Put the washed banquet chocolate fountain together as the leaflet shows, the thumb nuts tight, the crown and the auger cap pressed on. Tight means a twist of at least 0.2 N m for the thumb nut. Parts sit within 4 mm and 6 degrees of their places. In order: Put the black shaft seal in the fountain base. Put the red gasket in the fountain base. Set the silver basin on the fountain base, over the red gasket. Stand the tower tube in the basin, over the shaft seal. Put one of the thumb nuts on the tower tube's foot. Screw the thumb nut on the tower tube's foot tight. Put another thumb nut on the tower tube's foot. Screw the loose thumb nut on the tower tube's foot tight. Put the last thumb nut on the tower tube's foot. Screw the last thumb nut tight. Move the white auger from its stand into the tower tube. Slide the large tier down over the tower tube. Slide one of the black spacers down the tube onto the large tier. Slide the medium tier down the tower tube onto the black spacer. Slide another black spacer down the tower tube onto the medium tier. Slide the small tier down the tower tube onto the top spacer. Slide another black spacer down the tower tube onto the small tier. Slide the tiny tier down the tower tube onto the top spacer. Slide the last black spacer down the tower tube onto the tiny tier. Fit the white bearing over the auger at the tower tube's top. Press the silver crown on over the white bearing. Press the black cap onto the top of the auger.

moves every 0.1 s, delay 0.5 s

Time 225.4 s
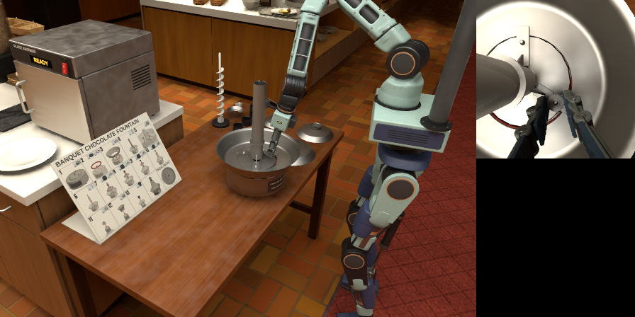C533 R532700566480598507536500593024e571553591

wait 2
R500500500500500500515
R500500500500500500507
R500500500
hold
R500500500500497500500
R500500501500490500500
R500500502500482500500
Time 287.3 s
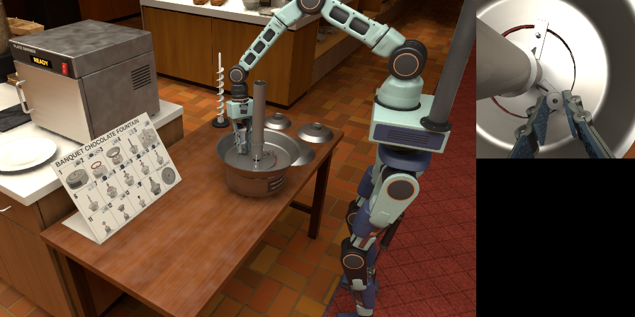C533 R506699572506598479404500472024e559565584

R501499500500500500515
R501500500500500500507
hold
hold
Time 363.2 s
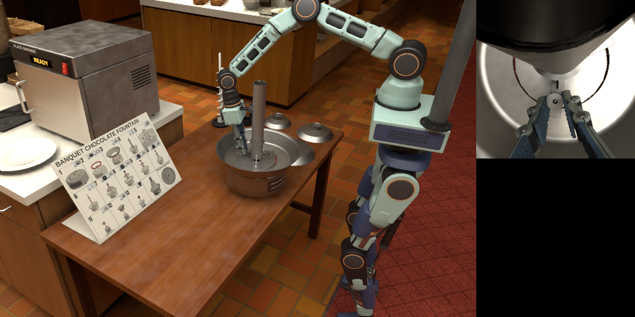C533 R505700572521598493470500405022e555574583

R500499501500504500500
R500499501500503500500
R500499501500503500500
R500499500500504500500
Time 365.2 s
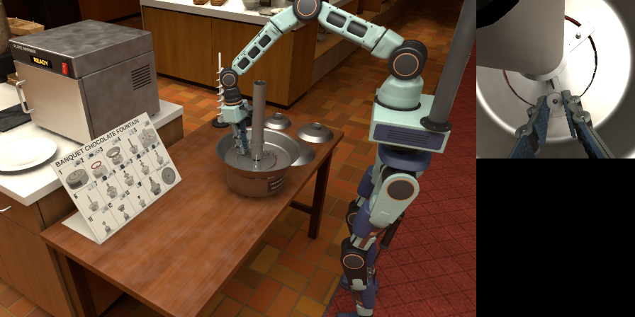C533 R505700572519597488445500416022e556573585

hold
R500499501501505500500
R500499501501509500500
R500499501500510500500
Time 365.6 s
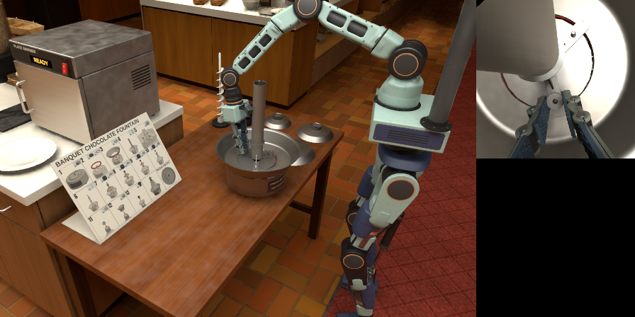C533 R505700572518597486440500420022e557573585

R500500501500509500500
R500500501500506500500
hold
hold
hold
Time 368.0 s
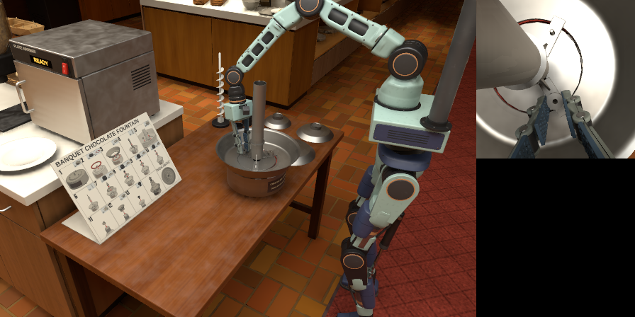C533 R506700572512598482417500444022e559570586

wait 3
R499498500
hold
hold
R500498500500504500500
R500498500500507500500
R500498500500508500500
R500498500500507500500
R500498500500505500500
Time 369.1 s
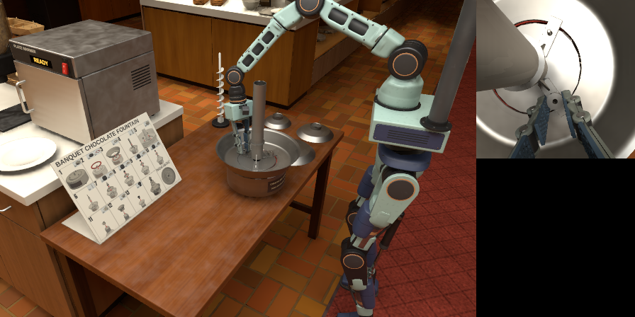C533 R506700572512598482416500446022e559570586

hold
hold
hold
hold
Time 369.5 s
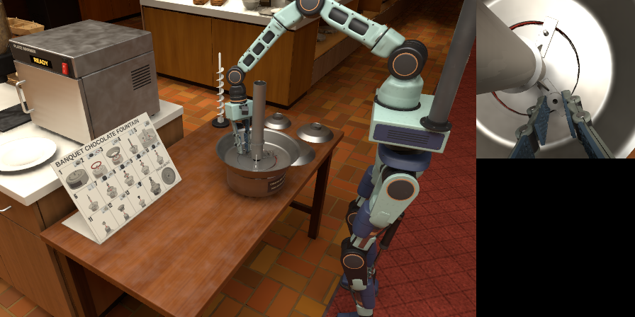C533 R506700572510598481412500452022e559569587

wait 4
R500499500500504500500
R500499500500507500500
R500499500500508500500
R500499500500507500500
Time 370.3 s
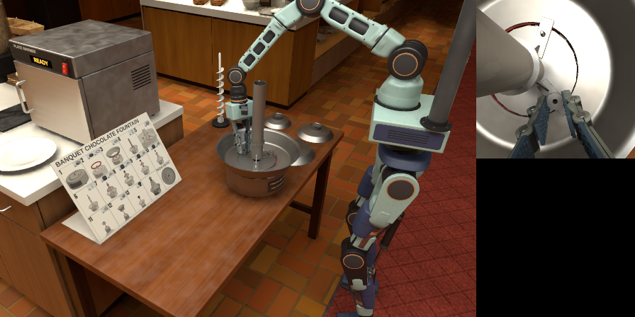C533 R506700572510598481411500455022e559569587

R500499500500505500500
hold
hold
hold
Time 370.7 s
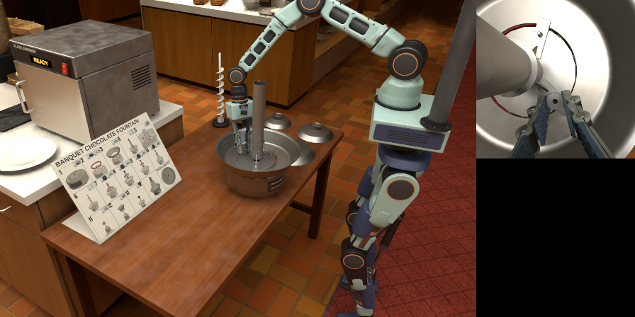C533 R506700572509598480408500461023e560568587

hold
hold
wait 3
R500499500500504500500
R500499500500507500500
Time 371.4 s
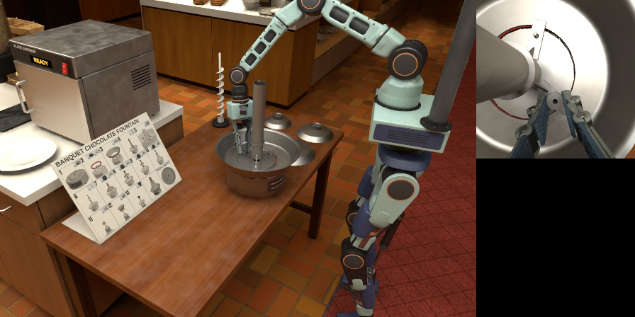C533 R506700572508598480407500464023e560568587

R500499501500508500500
R500499501500507500500
R500499501500505500500
hold
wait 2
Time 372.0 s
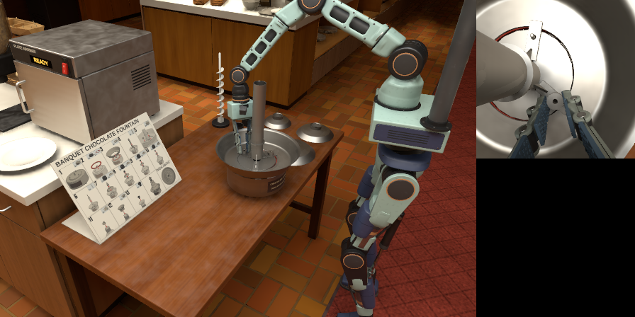C533 R506700572506598479404500471023e560567587

hold
R500499500500501500514
R500499500500501500509
hold
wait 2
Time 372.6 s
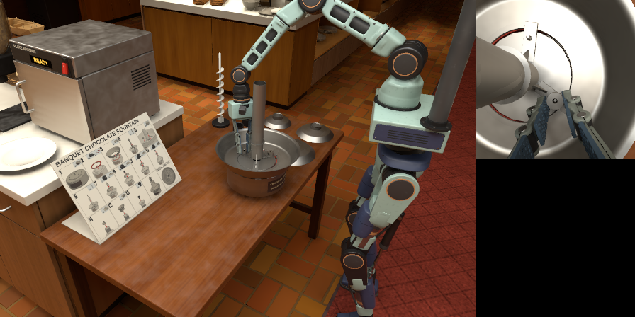C533 R506700572505598479403500474023e560566587

hold
hold
hold
R500501500
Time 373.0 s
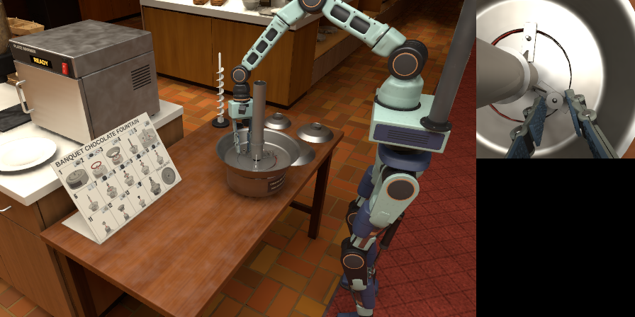C533 R506699572505598479403500475033e561566587

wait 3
R500498501
R499495501
R498492502
R497490504
R495486506
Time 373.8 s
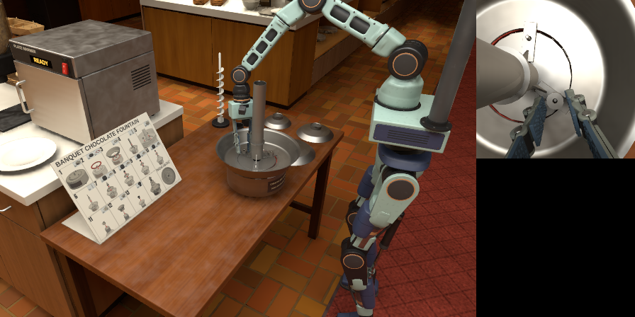C533 R506700572505598479403500475033e560566587

R493482508e503492497
R492478509
R492477510
R492478513500502500500
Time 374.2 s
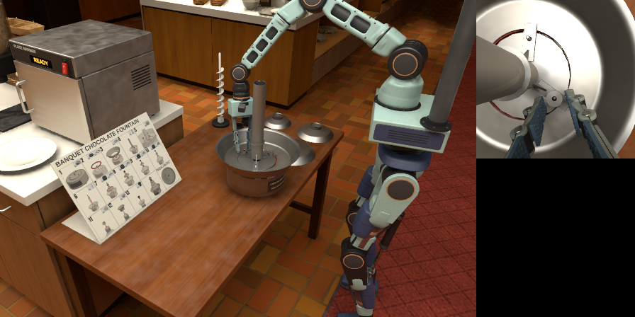C533 R506697573505598479403500475033e561565587

R493482516500504499500
R494485520500507499500
R497489522500510500500
R500494523500513500500
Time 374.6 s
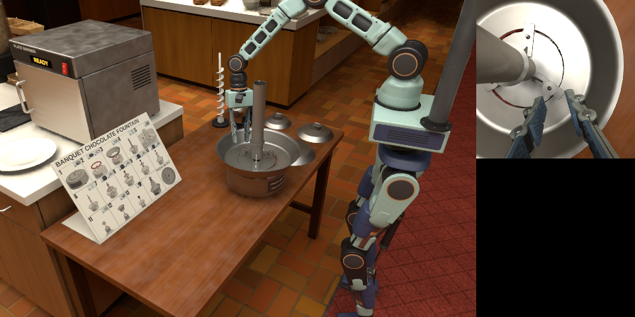C533 R502687577505598479403500475033e563561586

R501498524500516500500
R501500526500517500500
R502500527500517500500
R503500528500517500500
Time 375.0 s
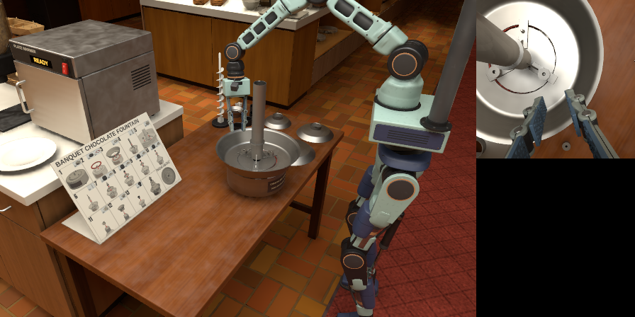C533 R500681585504598479401500485033e566559589

R503500527500517500500
R503500527500518500500
R503500527500518500500
R503500526500517500500
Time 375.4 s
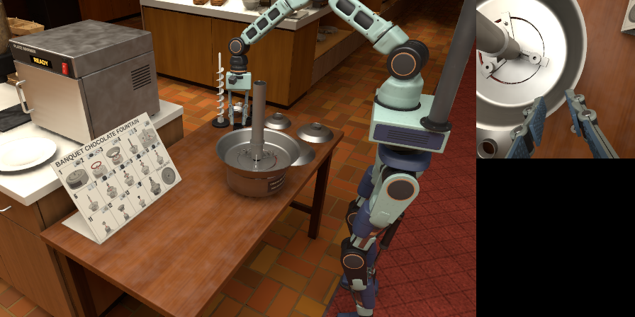C533 R501680596498598478400500510033e568559593

R503501526501517500500
R502504523501516500500
R501507521500516500500
R500512517500515500500
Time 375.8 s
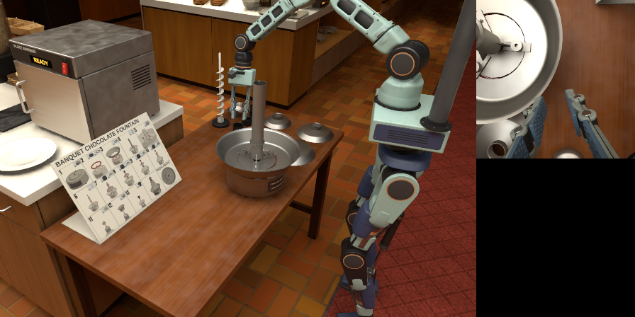C533 R502680607493598479407501536033e571559596

R500517513500515500500
R499522508500514500500
R498527505500513500500
R497530503501512500500
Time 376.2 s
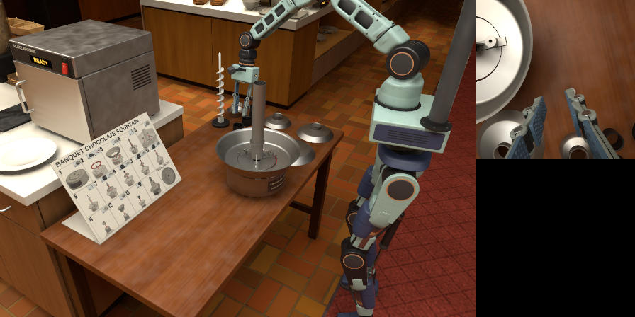C533 R503682618488598482419501558033e573560599

R498531502501512500500
R498532501500512500500
R498532501500512500500
R498532501501512500500
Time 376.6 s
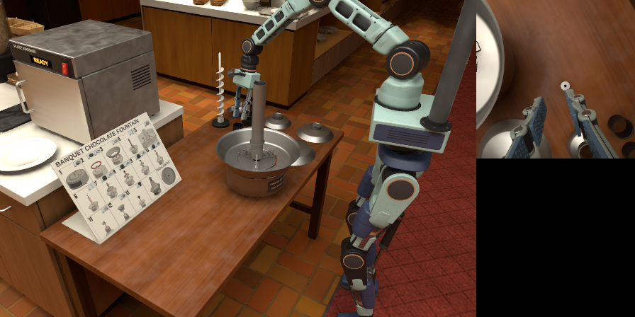C533 R503691622485598484433501574033e570565601

R497531501501512501500
R498527501500511501500
R499523501500509500500
R499517501501506500500
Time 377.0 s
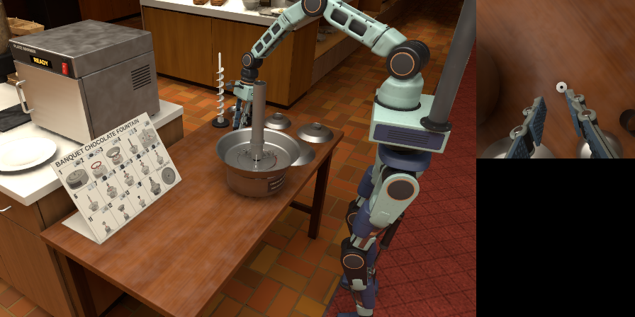C533 R502705622483598487448502585033e566574601

R498512501501504500500
hold
R500501500500501501500
hold
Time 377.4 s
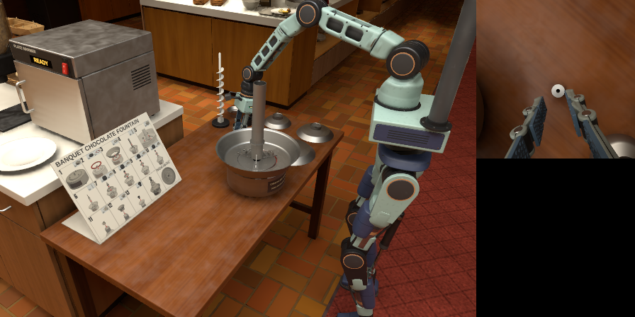C533 R501717623481598491462501592033e563582601

R500500500500500500500
hold
hold
hold
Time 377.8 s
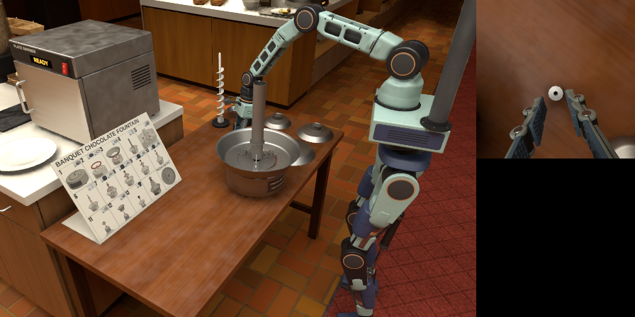C533 R500720623480598492466501594033e562584601

R500503500
R499507499
R498511499
R497513499
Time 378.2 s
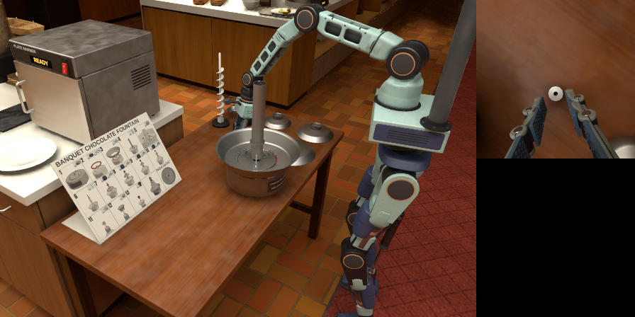C533 R500720623480598492466501594033e562584601

R497512500
R498510499
R498506500
R499504499
hold
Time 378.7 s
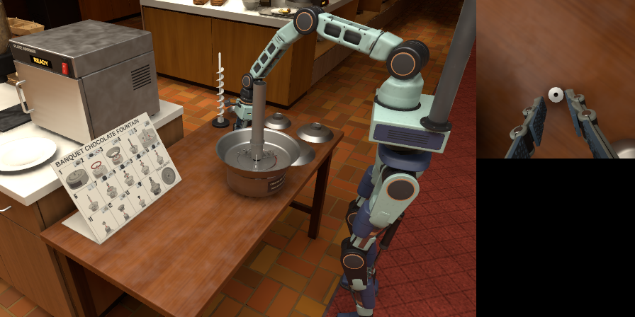C533 R500724622480598492466501594033e561589601

hold
hold
hold
hold
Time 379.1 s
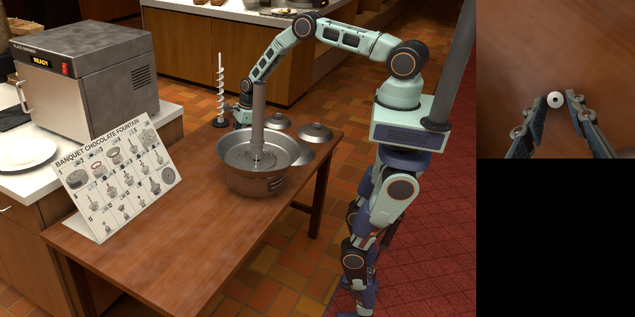C533 R499728622480598492466501594033e561592601

R500500500500500500480
hold
hold
hold
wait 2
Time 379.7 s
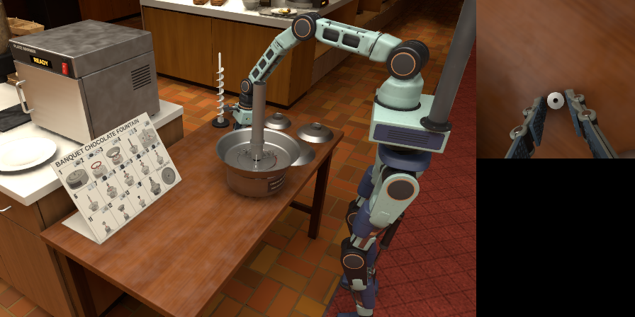C533 R499728622480598492466501594030e561592601

R500496500
R501492500
R502486500e499487496
R503482500
R502476500
R504473499
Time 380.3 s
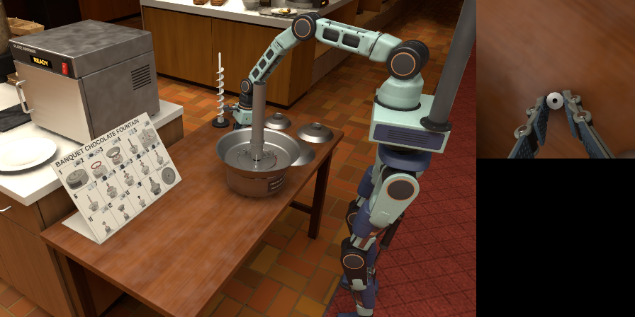C533 R499728622480598492466501594024e561591601

R505471498
R506471496500499499500
R508471495500498499500
R510470494500498500500
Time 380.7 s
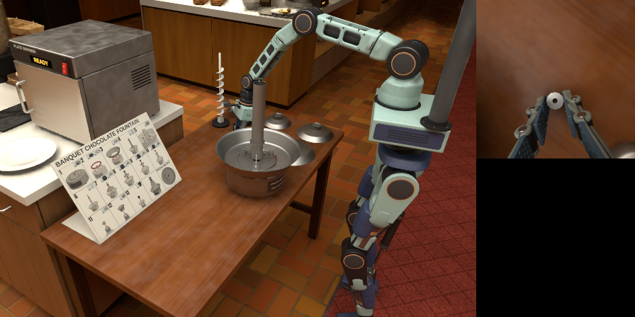C533 R499721622480598492466500594024e561584600

R511469493499498500500
R510469493499497499500
R510469493500497499500
R511470492500497500500
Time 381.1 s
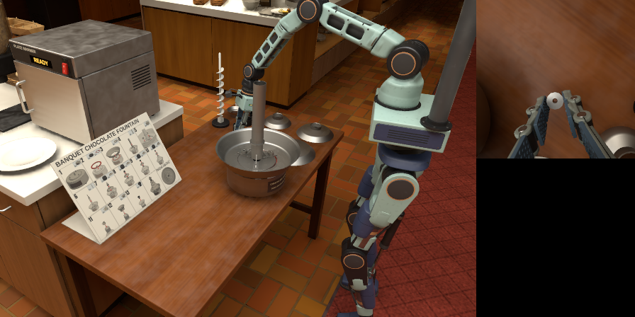C533 R502709621480598492465500594024e564571598

R512472490
R513476488
R514481485
R516485482499501499500
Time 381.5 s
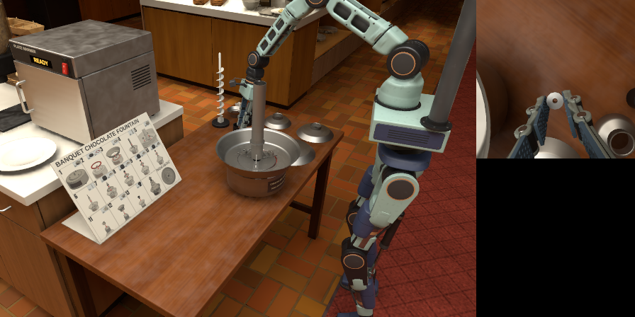C533 R506695618480598492462500592024e570559595

R518491479499502499500
R519496477500503499500
R520499475500504500500
R521499474500504500500
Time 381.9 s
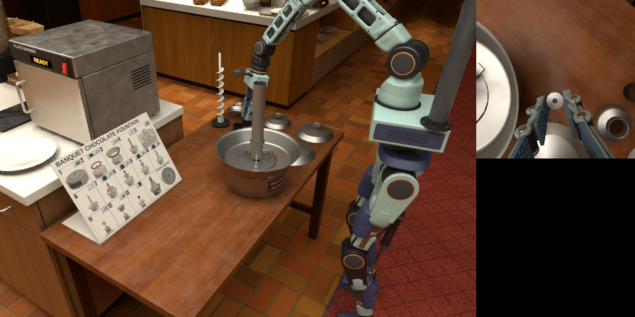C533 R512683613480598491460500592024e576548591

R521500474499504499500
R520500473499504499500
R520500473500504499500
R520500474500505500500
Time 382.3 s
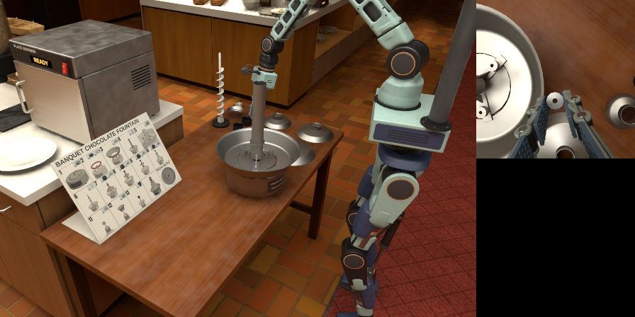C533 R520680604480598492463500593024e581540586

R518500474500507500500
R516500474499509499500
R514500474499512499500
R513501474500514500500
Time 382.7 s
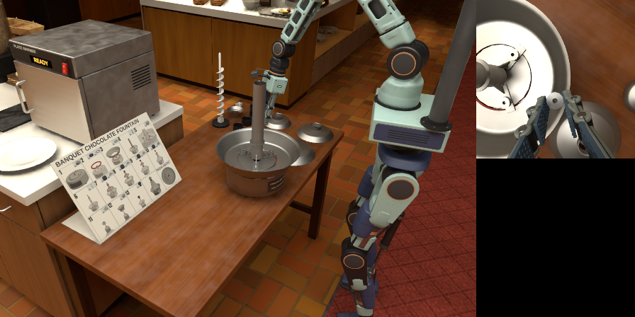C533 R528680592480598493469500595024e584535581

R511501474500516500500
R509501473500517500500
R507501474500518499500
R506501474500518499500
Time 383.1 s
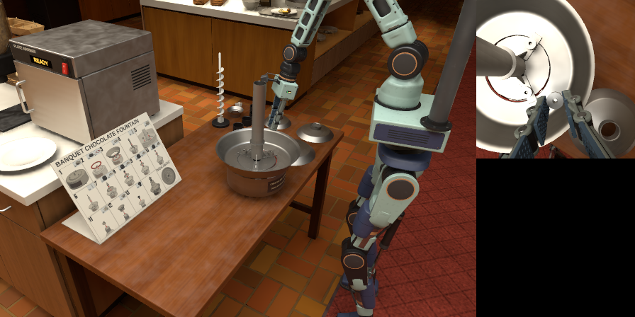C533 R536680580479598495481501598024e585531575

R503501474500518500500
R500502475500518500500
R496502475500518500500
R493502474500518500500
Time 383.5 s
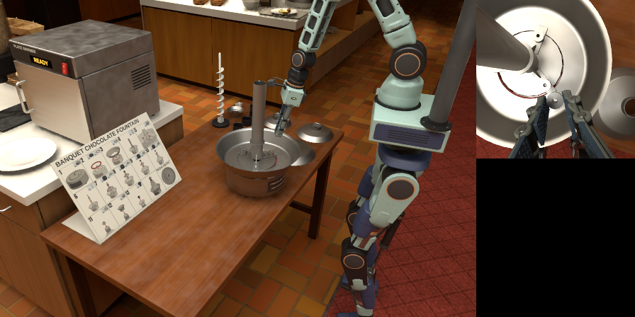C533 R540680569478598501506501600024e584529563

R491502474501518500500
R488501474501517500500
R484501475501516500500
R482502479500515500500
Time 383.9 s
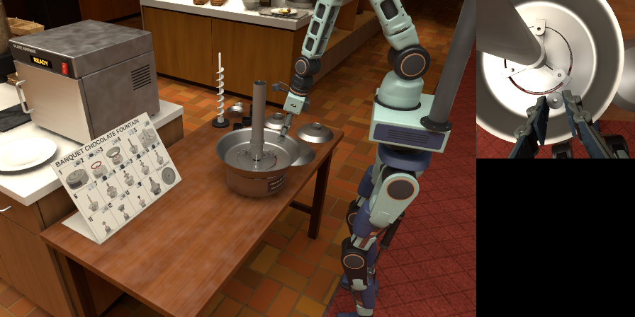C533 R541681558480598506533501594024e581530545

R478503482500513501500
R475503486501511501500
R475504490500510501500
R475506493500508501500
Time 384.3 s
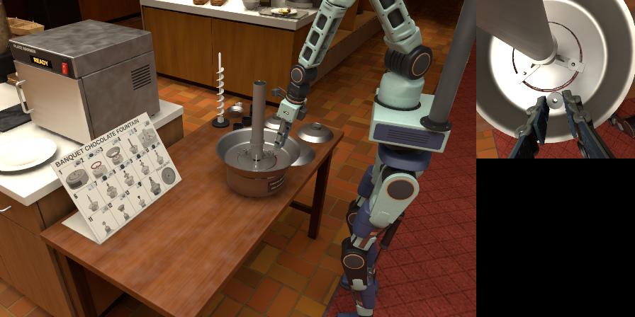C533 R536682547483598512557500582024e582536516

R479508497500506501500
R485509500500504500500
R491511503500502501500
R495512506499501501500
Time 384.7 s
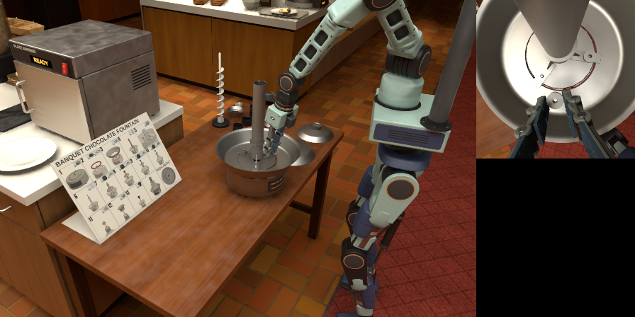C533 R525683540485598516572500569024e582547500

R498513507499501500500e490508505
R500512508
R501512506
R501510506
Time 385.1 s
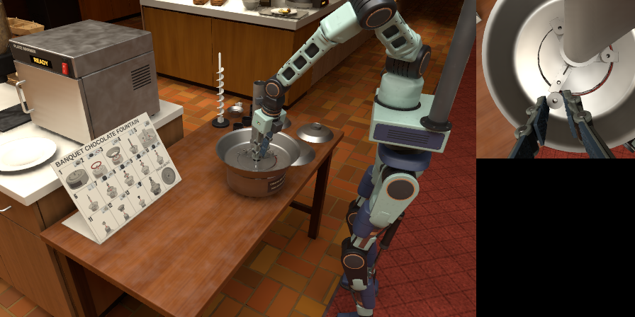C533 R517687539486598517578500563024e578554497

R500509505
R500507503
R500504502
R500502501
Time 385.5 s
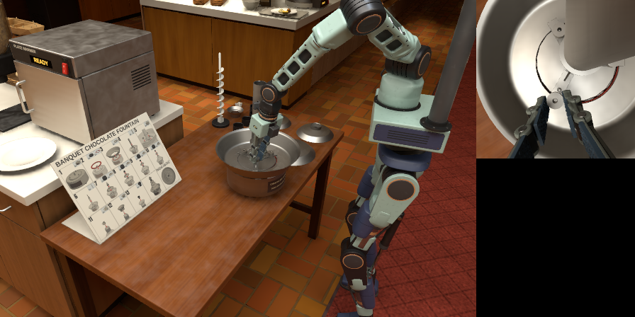C533 R517692542486598516578500562024e573557500

R501501501
hold
R500500500
hold
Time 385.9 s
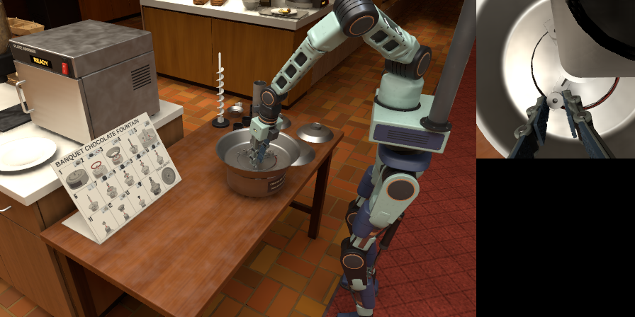C533 R517696544486598516578500562024e571558502

hold
R499501501
R499502501
R499503501
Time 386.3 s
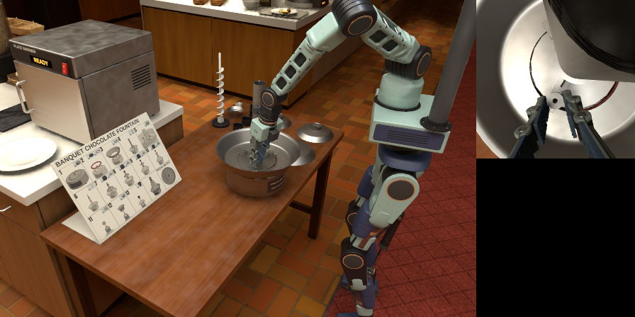C533 R517696544486598516578501562024e571558502

R499503500
hold
R500500500
hold
hold
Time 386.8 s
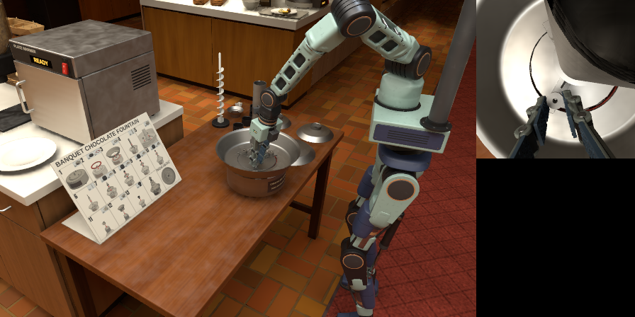C533 R517697545486598516578500562024e570559502

hold
R500501500
hold
R500501500
R500500500
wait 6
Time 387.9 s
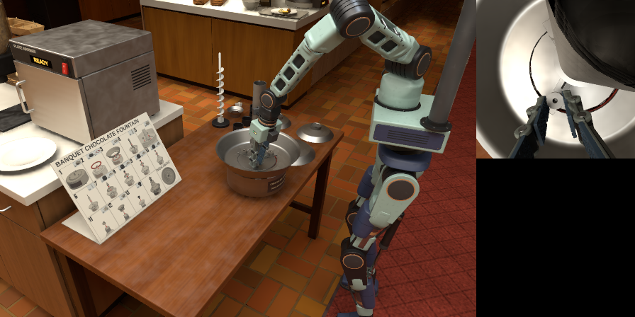C533 R517698545486598516578501562024e570559503

hold
R500501500
hold
R499501500
R499501500
R499501500
R500500500
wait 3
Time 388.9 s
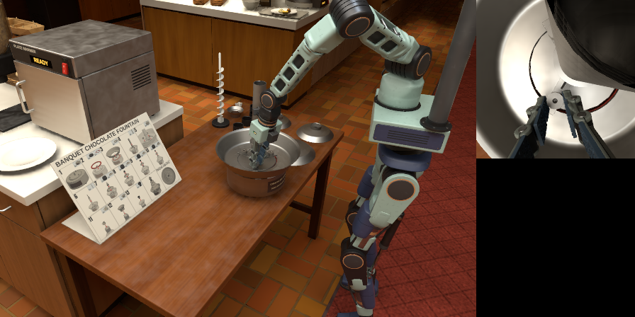C533 R517698545487598516578500562024e569560503

hold
hold
R499501500
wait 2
R499501500500504500500
R498501500500509500500
R498501500500514501500
R498501499501517501500
R498501499501518500500
R498501500500519501500
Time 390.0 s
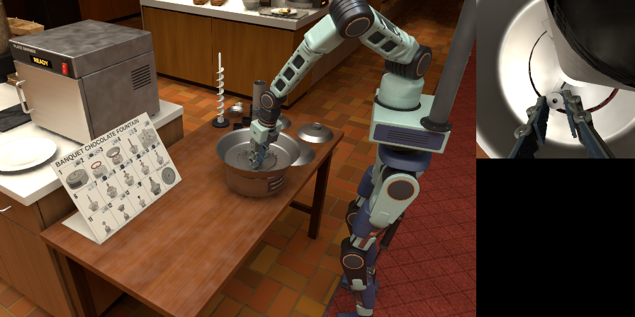C533 R517698545487598516579500562024e569560502

R498501500500519501500
R498501500500519501500
R498501500500519501500
R498502500500518501500
